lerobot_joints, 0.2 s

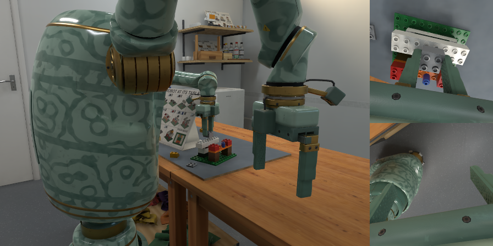R joints 14 138 -24 144 125 -50 46, 294 -373 205, 0 0 -100, 0 -100 0, 110. L joints 88 65 -87 117 -130 100 -36, 441 302 116, 1 -1 -100, 84 54 0, 30. Torso joints 256. Base. Camera 11 -742 386, 29 93 -20, 95 -30 -1
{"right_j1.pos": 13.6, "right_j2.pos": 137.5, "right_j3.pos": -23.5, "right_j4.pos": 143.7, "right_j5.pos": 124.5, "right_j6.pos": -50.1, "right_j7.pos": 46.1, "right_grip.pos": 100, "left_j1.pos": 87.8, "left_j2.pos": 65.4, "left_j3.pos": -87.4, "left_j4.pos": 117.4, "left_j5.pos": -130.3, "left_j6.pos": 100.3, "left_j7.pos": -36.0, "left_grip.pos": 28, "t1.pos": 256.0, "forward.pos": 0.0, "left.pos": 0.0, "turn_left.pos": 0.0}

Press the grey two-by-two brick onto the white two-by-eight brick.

{"right_j1.pos": 13.5, "right_j2.pos": 137.5, "right_j3.pos": -23.5, "right_j4.pos": 143.7, "right_j5.pos": 124.5, "right_j6.pos": -50.1, "right_j7.pos": 46.1, "right_grip.pos": 100, "left_j1.pos": 86.8, "left_j2.pos": 65.5, "left_j3.pos": -87.6, "left_j4.pos": 117.4, "left_j5.pos": -130.7, "left_j6.pos": 99.2, "left_j7.pos": -35.5, "left_grip.pos": 19, "t1.pos": 256.0, "forward.pos": 0.0, "left.pos": 0.0, "turn_left.pos": 0.0}
